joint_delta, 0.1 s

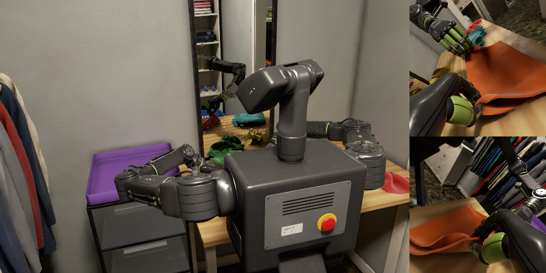R joints 82 38 -93 70 138 -80 -95, 476 -136 905, -11 20 -97, -46 86 23, 3, tips 18 40 123, 21 58 126, 4 58 125, -13 52 122, -27 54 109. L joints 71 35 -81 82 110 -54 -55, 506 56 866, 1 -14 -99, -3 99 -14, 1, tips 17 -45 121, 19 -61 125, 3 -61 126, -13 -54 122, -28 -56 109. Torso joints 404. Base. Camera -564 313 1580, 90 -18 -40, -22 -97 -6

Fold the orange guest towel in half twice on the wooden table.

R469504515472514535501497t499512495i499489496m500496498r500500500l500500500 L491488502465507497471499t502477488i500520492m501510496r500500500l500500500 T501 B500500500
